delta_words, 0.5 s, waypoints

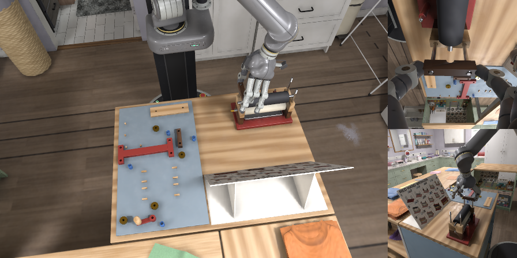R 157 860 728, -34 94 -8, 14 -4 -99, 77, tips 0 -55 176, 30 95 176, 0 46 178, -30 95 177. Base. Camera 1055, -3 84 54, 100 4 0

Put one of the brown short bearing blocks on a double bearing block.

R down 7 close 15t500528496i500500500m500460489r500500500 B500500500
